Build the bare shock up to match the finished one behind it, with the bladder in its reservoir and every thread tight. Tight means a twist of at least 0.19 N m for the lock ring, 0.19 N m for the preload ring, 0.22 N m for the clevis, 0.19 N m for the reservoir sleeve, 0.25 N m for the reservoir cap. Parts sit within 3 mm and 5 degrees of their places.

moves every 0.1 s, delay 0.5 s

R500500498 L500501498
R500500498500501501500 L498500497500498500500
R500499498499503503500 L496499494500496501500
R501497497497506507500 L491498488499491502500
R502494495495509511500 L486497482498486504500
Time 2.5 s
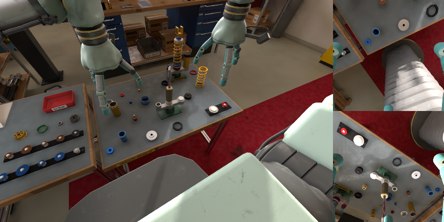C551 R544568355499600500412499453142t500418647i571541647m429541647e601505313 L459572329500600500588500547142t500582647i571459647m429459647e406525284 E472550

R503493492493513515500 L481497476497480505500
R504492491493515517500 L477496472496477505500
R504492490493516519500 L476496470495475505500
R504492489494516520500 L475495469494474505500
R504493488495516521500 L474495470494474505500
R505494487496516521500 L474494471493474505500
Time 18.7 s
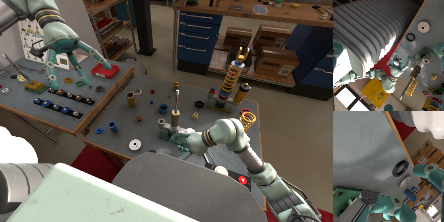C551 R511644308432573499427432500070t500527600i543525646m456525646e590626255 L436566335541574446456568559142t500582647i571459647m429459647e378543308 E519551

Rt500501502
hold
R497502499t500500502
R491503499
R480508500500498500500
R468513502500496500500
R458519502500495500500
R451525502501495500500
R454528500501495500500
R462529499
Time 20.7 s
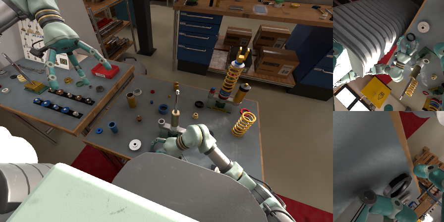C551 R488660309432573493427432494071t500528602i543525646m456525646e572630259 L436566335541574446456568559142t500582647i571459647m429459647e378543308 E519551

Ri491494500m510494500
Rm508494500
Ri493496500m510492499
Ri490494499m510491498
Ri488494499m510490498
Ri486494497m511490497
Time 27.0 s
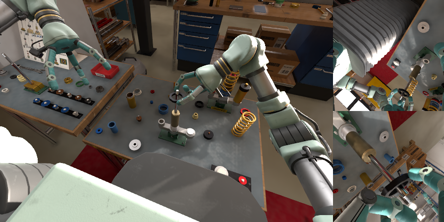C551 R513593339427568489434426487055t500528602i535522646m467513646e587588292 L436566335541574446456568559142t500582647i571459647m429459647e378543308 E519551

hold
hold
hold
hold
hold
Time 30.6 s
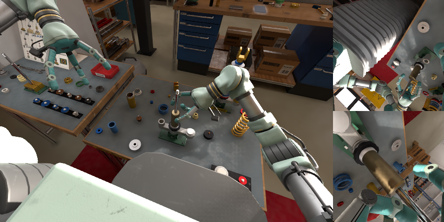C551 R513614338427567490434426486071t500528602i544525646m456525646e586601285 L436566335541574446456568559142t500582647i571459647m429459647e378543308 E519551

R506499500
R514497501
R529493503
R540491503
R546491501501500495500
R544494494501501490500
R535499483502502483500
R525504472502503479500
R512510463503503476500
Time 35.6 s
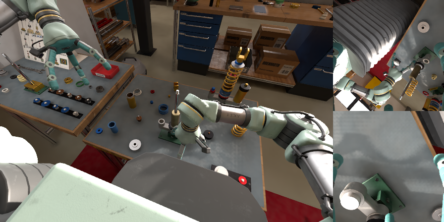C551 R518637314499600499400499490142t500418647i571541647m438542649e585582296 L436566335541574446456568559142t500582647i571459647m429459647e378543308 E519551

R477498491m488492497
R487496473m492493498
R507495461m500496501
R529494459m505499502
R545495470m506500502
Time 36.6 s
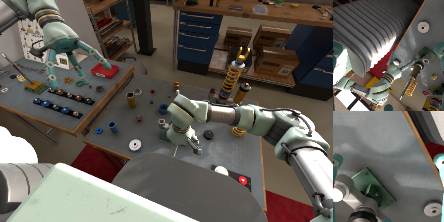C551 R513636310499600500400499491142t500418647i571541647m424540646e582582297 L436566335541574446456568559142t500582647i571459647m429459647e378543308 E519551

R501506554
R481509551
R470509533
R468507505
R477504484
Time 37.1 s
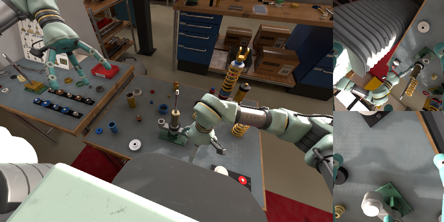C551 R531635313499600500400499491142t500418647i571541647m429541647e598579290 L436566335541574446456568559142t500582647i571459647m429459647e378543308 E519551

R490502474
R500500475
R504499475m507504502
R502499476m510507503
R498500477m511509503
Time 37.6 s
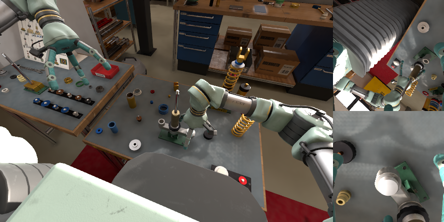C551 R526638328499600499400499491142t500418647i571541647m429541647e588579295 L436566335541574446456568559142t500582647i571459647m429459647e378543308 E519551

R493501480m510511502
R488502483m508514500
R484502487m505517498
R481501492m499518496
R480501498m492518494
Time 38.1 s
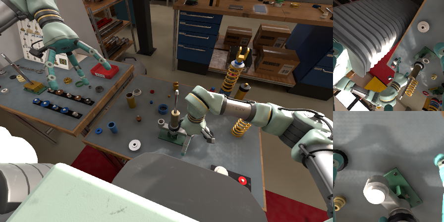C552 R525638321500600500400500494142t500418647i571541647m423532646e590580293 L436566335541574446456568559142t500582647i571459647m429459647e377543307 E519551

R481500504m486514493
R485499509m484512492
R489498514m482508492
R486498513m482504493
R475498507m484499495
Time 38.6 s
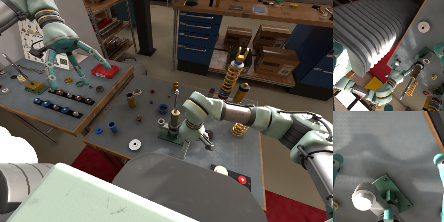C551 R522638316499600500400499493139t500418647i571541647m443537651e589581294 L436566335541574446456568559142t500582647i571459647m429459647e378543309 E519551

R474498492m488496497
R485496472m497492502
R507496459m505490505
R530495457m507491505
R536496466
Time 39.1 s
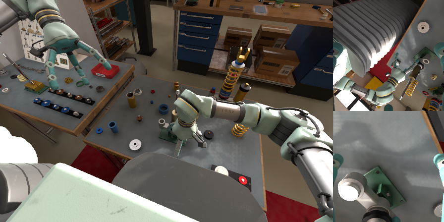C551 R515637319500600500400499490142t500418647i571541647m429555643e581580298 L436566335541574446456568559142t500582647i571459647m429459647e378543308 E519551

R528498480
R514499490
hold
hold
hold
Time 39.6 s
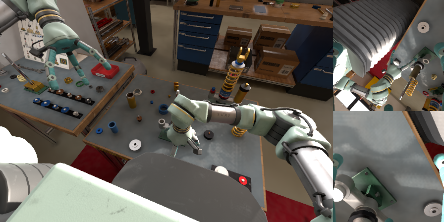C551 R513636310499600500400499491142t500418647i571541647m426544645e582581297 L436566335541574446456568559142t500582647i571459647m429459647e379543308 E519551

hold
R519499504
R536498511
R546499525
R542501537
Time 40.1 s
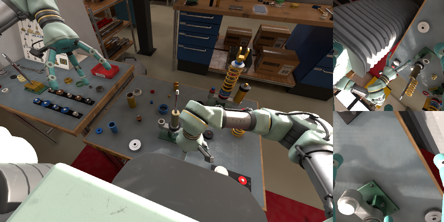C551 R519635305499600500400499491142t500418647i571541647m428542646e589581294 L436566335541574446456568559142t500582647i571459647m429459647e378543308 E519551

R526504550
R508507556
R488508554
R474509543
R470507517
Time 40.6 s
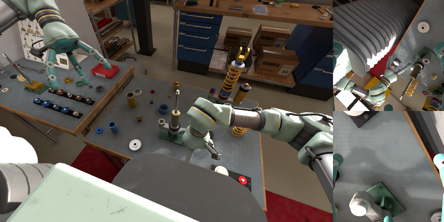C551 R527635308499600500400499491142t500418647i571541647m428542646e595579291 L436566335541574446456568559142t500582647i571459647m429459647e378543308 E519551

R474504492
R485502477
R496501474
R502501475
R502501475m510504503
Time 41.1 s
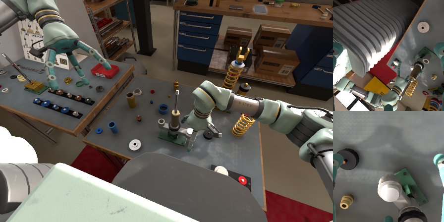C551 R530637328499600499400499491142t500418647i571541647m428542646e592577294 L436566335541574446456568559142t500582647i571459647m429459647e378543308 E519551

R499500476m513506504
R495500476m514508504
R489501479m513512503
R485502482m511516501
R481503487m508520499
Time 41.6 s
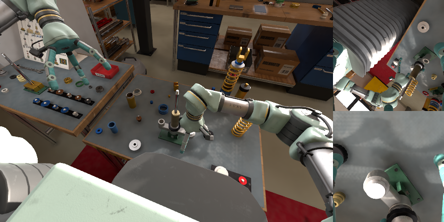C552 R525638323500600500400500494142t500418647i571541647m419535644e589579294 L436566335541574446456568559142t500582647i571459647m429459647e378543307 E519551

R480502495m498521496
R481502502m490517494
R484501508m487514493
R488500512m485509493
R489499514m484505494
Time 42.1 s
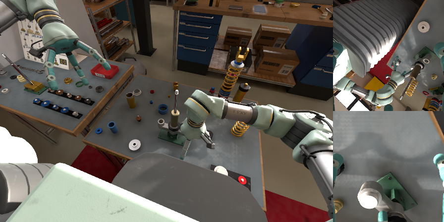C551 R523637317499600501400499495140t500418647i571541647m436528651e590580294 L436566335541574446455567559142t500582647i571459647m429459647e377543308 E519551

R480498509m485500495
R472497500m488497497
R478496481m493495499
R495495465m501490503
R520494459m504490504
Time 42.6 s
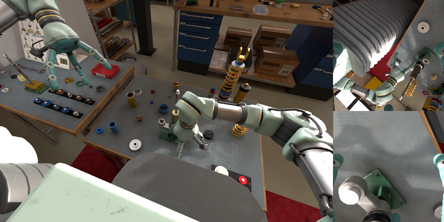C551 R517638317499600500400499491142t500418647i571541647m439552647e585581296 L436566335541574446456568559142t500582647i571459647m429459647e378543308 E519551

R540493463e541502484
R552494479m503497502
R556495496
R551498518
R541500534
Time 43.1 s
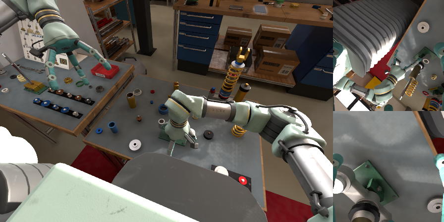C551 R510636313499600500400499491142t500418647i571541647m425546644e580581298 L436566335541574446456568559142t500582647i571459647m429459647e379543308 E519551

R525504547
R509507553
R490509552
R476510543
R471508517
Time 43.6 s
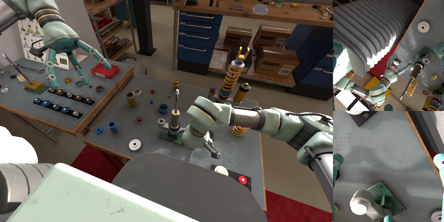C551 R528634310499600500400499491142t500418647i571541647m429541647e597579291 L436566335541574446456568559142t500582647i571459647m429459647e378543308 E519551

R474505491
R485503476
R496501474
R502500476m504502501
R502499477m510505503
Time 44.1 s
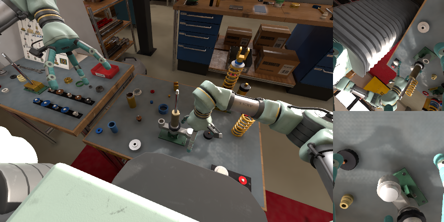C551 R528637328499600499400499491142t500418647i571541647m429541647e589577295 L436566335541574446456568559142t500582647i571459647m429459647e378543308 E519551

R499499477m513507504
R494500478m513510503
R489501480m511513502
R485502483m510517500
R481503488m506522498
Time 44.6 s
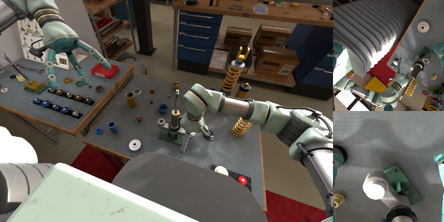C552 R525637323500600500400500494142t500418647i571541647m420534644e589579294 L436566335541574446456568559142t500582647i571459647m429459647e378543307 E519551

R480502493m499522495
Rm489519493
R492501501m484513493
R498500501m483508493
Rm484503494
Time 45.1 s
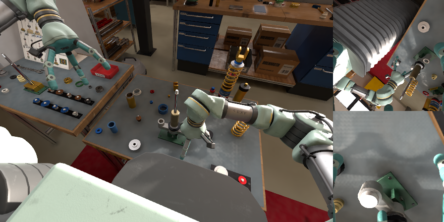C551 R523637316499600500400499494138t500418647i571541647m439530651e589580294 L436566335541574446456567559142t500582647i571459647m429459647e377543308 E519551

Rm484500495
Rm485498495
R501499502m485497495
R497499505m485496496
R493499508m485495496
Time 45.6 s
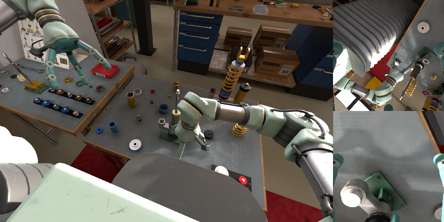C551 R519638315500600499400500491142t500418647i571541647m438552647e586581295 L436566335541574446456568559142t500582647i571459647m429459647e378543308 E519551

R491500513m485494496
R490500515m486493496
R481499511m487493496
R473498502m488492497
R479496484m492491498
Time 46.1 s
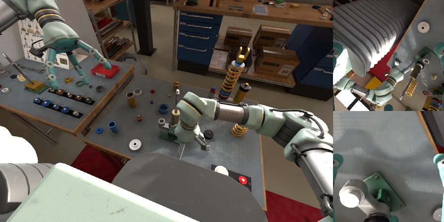C551 R518638315500600499401500489142t500418647i571541647m433551646e585581296 L436566335541574446456568559142t500582647i571459647m429459647e378543309 E519551

R494495467m502495502
R520493460m508499504
R540492463m509500504
R554493479
R558495497m504500501
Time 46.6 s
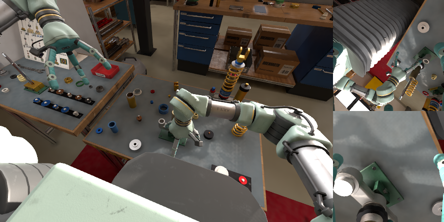C551 R512637319500600499401500490142t500418647i571541647m421544643e580580298 L436566335541574446456568559142t500582647i571459647m429459647e378543308 E519551

R554498519
R545500536
R528503549
R511506554
R490510551
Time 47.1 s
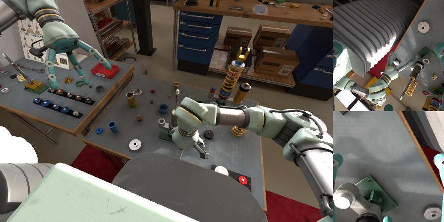C551 R520634307499600500400499491142t500418647i571541647m428541646e592580293 L436566335541574446456568559142t500582647i571459647m429459647e378543308 E519551

R475512542
R470510517
R473507491
R484503476
R496501473
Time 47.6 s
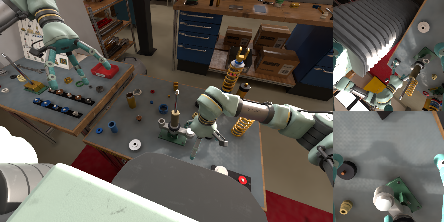C551 R533635322499600499400499491142t500418647i571541647m429541647e595576292 L436566335541574446456568559142t500582647i571459647m429459647e378543308 E519551

R501500475
R502499476m508505503
R498499477m510508503
R493499479m510510503
R487501482m509513501
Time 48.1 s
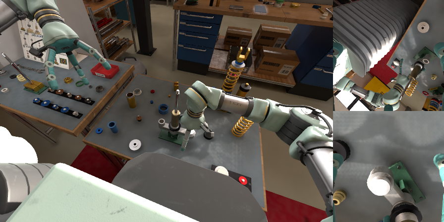C551 R525638327500600500400500492142t500418647i571541647m426538646e588578295 L436566335541574446456568559142t500582647i571459647m429459647e378543308 E519551

R483502484m508517500
R480503488m505521498
R479502494m498523495
R480502502m489520493
R483501507m485515492
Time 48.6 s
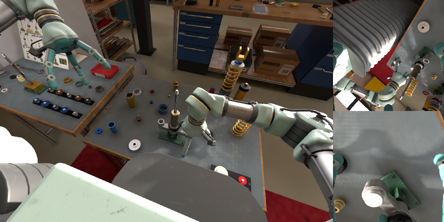C551 R525637319500600501400500495142t500418647i571541647m426529647e590579294 L436566335541574446456568559142t500582647i571459647m429459647e377543308 E519551

R487501512m483508492
R488500513m484502493
R480500508m488498495
R472499499m491496497
R478498481m496494500
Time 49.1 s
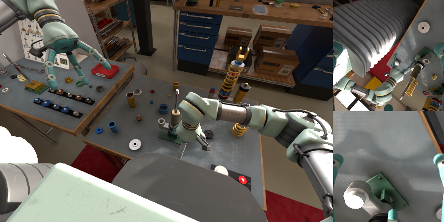C551 R518638316499600500400499491142t500418647i571541647m442548649e585581296 L436566335541574446456568559142t500582647i571459647m429459647e378543309 E519551

R494496466m503491504
R519494460m505492505
R540493464m505494504
R555494480
R561496497
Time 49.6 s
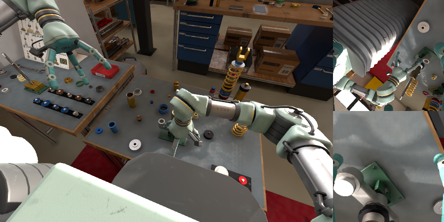C551 R511638319499600500400499491142t500418647i571541647m424551641e577580299 L436566335541574446456568559142t500582647i571459647m429459647e378543308 E519551

R556500518
R546504535
R528507548
R510508554
R489509551
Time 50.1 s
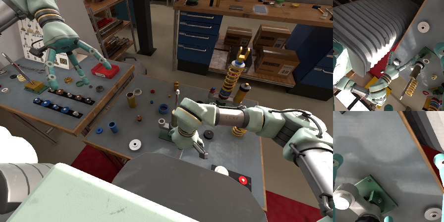C551 R520635307499600500400499491142t500418647i571541647m428542646e592580293 L436566335541574446456568559142t500582647i571459647m429459647e378543308 E519551

R474508544
R474506529
R483503515
hold
hold
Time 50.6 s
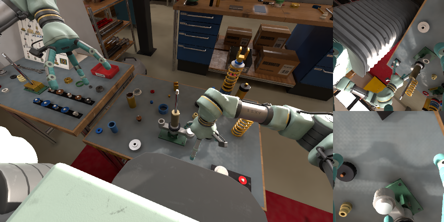C551 R533637322499600499400499491142t500418647i571541647m429541646e595577292 L436566335541574446456568559142t500582647i571459647m429459647e378543308 E519551

hold
hold
hold
R499500497
R498500495
